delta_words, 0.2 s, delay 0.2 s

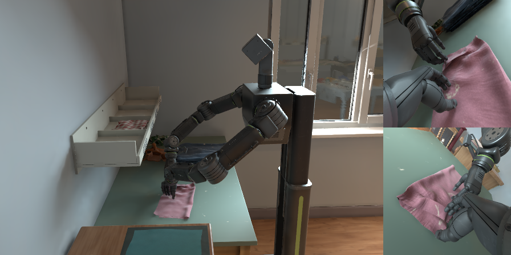R -115 825 1640, 0 99 10, -2 10 -99, 44, tips 12 11 105, 18 67 106, 3 67 105, -10 68 103, -23 70 92. L -119 849 1518, 0 100 0, 36 0 -93, 30, tips 12 -18 104, 18 -61 106, 4 -60 105, -10 -61 102, -23 -63 91. Base. Camera 867, -1 31 95, 100 2 0

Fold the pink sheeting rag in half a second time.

R open 1t500500500i500500500m500500500r500500500l500500500 L down 7 open 1t500500500i500500500m500500500r500500500l500500500 B500500500
